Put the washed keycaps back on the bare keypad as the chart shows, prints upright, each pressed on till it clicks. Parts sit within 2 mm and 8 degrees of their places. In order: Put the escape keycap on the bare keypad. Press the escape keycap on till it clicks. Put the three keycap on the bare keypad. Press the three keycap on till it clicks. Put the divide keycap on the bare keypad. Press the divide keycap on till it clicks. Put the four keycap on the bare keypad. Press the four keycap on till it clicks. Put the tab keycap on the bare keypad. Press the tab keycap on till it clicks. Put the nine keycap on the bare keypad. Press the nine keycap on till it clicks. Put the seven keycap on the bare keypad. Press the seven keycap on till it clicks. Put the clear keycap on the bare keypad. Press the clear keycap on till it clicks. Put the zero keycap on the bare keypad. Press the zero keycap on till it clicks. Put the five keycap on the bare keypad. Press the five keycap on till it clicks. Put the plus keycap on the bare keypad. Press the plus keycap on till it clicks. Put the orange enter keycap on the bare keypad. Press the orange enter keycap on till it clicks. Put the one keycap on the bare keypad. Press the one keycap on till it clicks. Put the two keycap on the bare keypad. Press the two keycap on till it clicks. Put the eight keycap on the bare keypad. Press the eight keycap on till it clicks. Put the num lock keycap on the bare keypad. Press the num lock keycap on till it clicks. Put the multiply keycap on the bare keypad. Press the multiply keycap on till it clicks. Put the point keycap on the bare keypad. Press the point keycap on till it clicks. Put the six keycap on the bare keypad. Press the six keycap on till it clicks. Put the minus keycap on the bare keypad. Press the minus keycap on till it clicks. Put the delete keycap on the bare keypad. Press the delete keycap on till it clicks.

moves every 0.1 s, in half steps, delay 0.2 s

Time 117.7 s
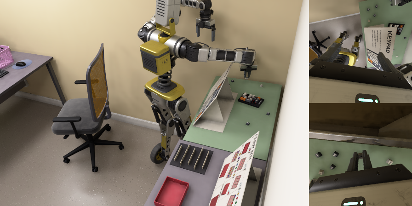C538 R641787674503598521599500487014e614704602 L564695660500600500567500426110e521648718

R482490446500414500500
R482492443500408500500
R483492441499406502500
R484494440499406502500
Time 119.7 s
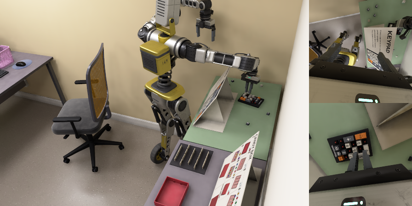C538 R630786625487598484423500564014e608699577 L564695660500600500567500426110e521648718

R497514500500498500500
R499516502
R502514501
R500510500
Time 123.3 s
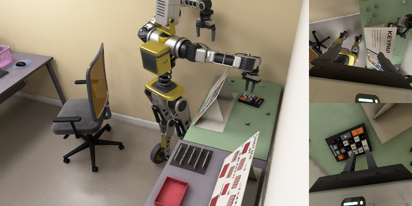C538 R633785628486598488435500576030e608700578 L564695660500600500567500426110e521648718

R547496548504572491500
R551500549503572490500
R552504547500572490500
R552506547500572490500
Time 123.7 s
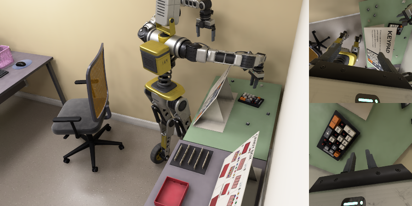C538 R642784637487599497476500597030e611700585 L564695660500600500567500426110e521648718

R552508544500574490500
R553512540497572490500
R549514538496568492500
R544512534496562492500
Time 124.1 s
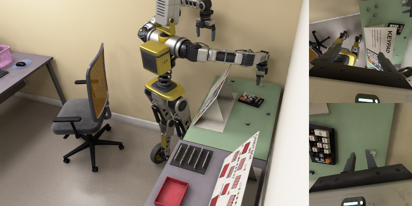C538 R654785648495600502536500593030e613703595 L564695660500600500567500426110e521648718

R533510526497546493500
R523506516498530496500
R513504506498516499500
hold
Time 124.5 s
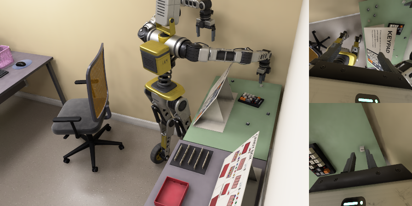C538 R662788654499600501569500572030e614706608 L564695660500600500567500426110e521648718

R500500500
hold
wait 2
R497520500
R497536500
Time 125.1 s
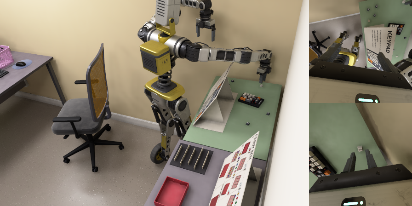C538 R663788655500600500572500569030e613707610 L564695660500600500567500426110e521648718

R497538500
R500526500
R500516500
R500508500
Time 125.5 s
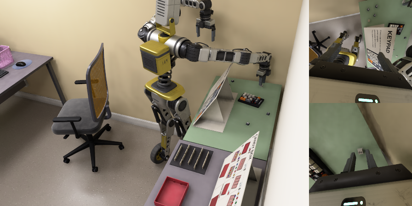C538 R663793655500600500572500569030e612710613 L564695660500600500567500426110e521648718

hold
R500502500
R500500500500500500482
R500500500
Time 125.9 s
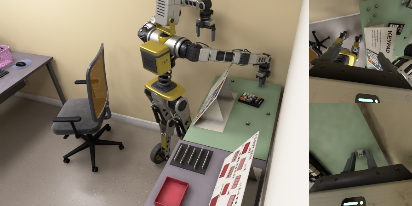C538 R663796655500600500572500569030e612711614 L564695660500600500567500426110e521648718

hold
hold
R500496500
R500470500
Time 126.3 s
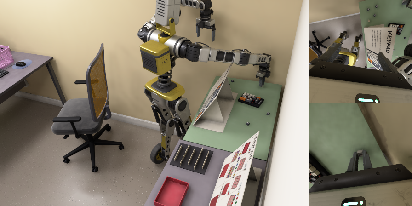C538 R663796655500600500572500569015e612711614 L564695660500600500567500426110e521648718

R500446500
R501456498
hold
R500500500
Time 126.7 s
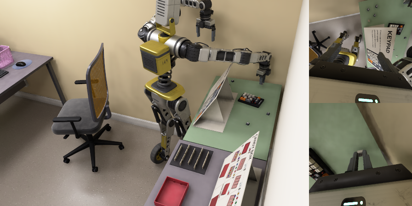C538 R663790655500600500572500569015e613708611 L564695660500600500567500426110e521648718

hold
R498500499500498500500
R487496491500484500500
R478494479500468500500
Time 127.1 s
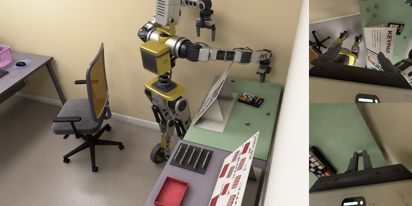C538 R663788655500600500572500569015e613707610 L564695660500600500567500426110e521648718

R464490464500450500500e502476438
R453488456500436500500
R446486449502426501500
R442488447502420501500
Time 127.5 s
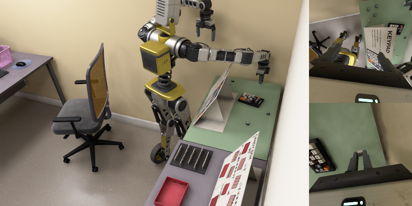C538 R659787651500600500555500583015e614704602 L564696660500600500567500426110e521648718

R442494447500418500500
R441498448499418502500
R441502445499418502500
R441506445499418502500
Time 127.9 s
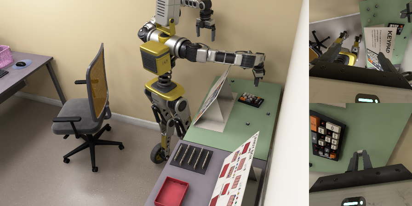C538 R648785641500600501509499600015e611700584 L564695660500600500567500426110e521648718

R444508451500424500500
R451510455500432500500
R463508466502448501500
R475506477500464503500
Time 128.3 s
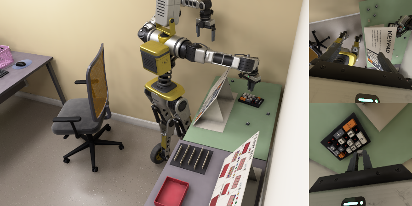C538 R634785629500600500445500584015e605698571 L564695660500600500567500426110e521648718

R488504489499482502500
hold
R500500500500500500500
hold
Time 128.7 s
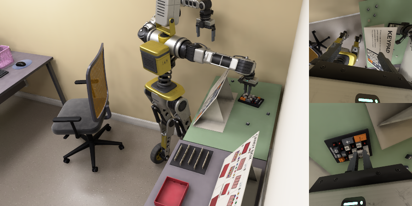C538 R628787623500600500424500565015e602697566 L564695660500600500567500426110e521648718

R500500500
R500508500500500500500
R500514500500498500500
R498516499
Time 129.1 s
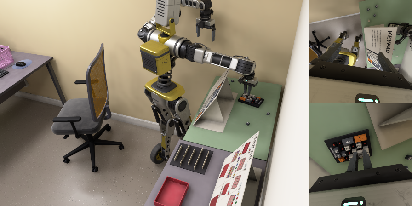C538 R628787623500600500424500565015e602697566 L564695660500600500567500426110e521648718

R500514500
R500510500
R500506500500500500504
hold
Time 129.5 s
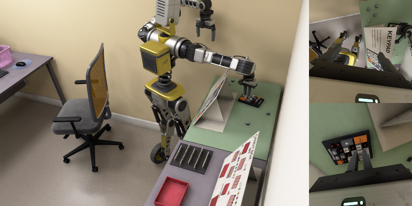C538 R628790623500600500423500564015e603698567 L564695660500600500567500426110e521648718

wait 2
R500498500
R500492500
R500486500
R500488500
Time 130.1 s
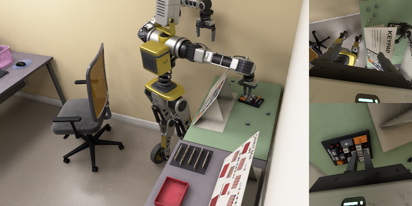C538 R628791623500600500423500564019e603698567 L564695660500600500567500426110e521648718

hold
hold
hold
R500500500500500500481
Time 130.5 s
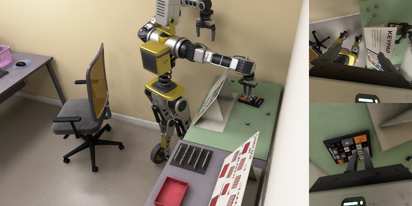C538 R628788623500600500423500564019e602697566 L564695660500600500567500426110e521648718

hold
hold
hold
R502510501
R503524502
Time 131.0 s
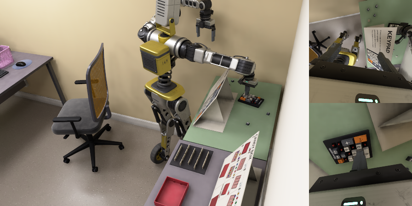C538 R628788623500600500423500564000e602697566 L564695660500600500567500426110e521648718

R502528501e510500514
Re506498509
R501514498
hold
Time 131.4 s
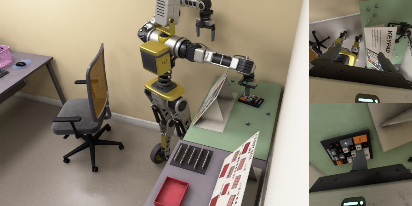C538 R629791623500600500423500564000e603698568 L564695660500600500567500426110e521648718

hold
hold
R500490490500500500530
R497468473500498500500
R492464443501494498500
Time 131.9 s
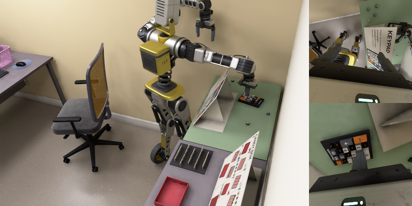C538 R629791623500600500423500564000e603697568 L564695660500600500567500426110e521648718

R485476411500490500500
R484488391500490500500
R485494384500488500500
R481496381500488500500
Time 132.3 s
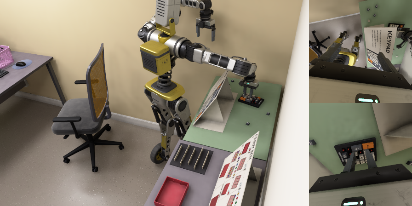C538 R627785612500600500420500561030e596694558 L564695660500600500567500426110e521648718

R481496381500488500500
R483500380499490502500e433482457
R484502381499490502500
R483506382500488500500
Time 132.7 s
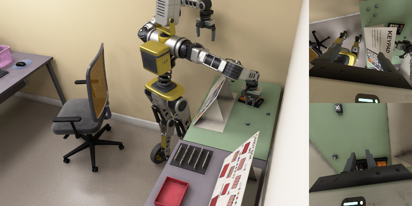C538 R623784587501600500416500554030e581688545 L564695660500600500567500426110e521648718

R483508380500488500500
R483508380500488500500
R483510382500488500500e460498487
R483512390500488500500e467510488
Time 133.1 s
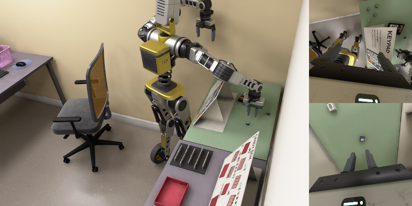C538 R620785561500600500412500547030e568685539 L564695660500600500567500426110e521647718

R486512402500490500500e474514491
R490508424500492500500
R494506449498494499500
R496502475
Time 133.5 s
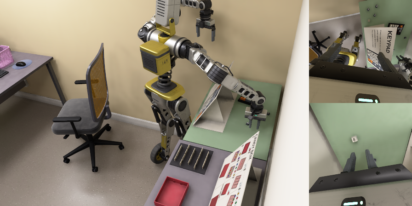C538 R616787538500600501408500540030e561686536 L564695660500600500567500426110e521648718

hold
R500500500499500502500
hold
hold
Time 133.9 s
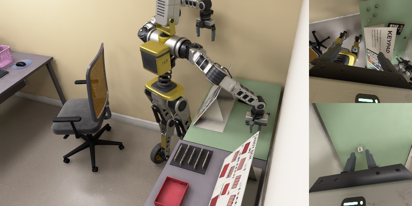C538 R615788531501600500407501537030e560687536 L564695660500600500567500426110e521648718

R501520498
R504536498
R504536498500502500500
R503526500
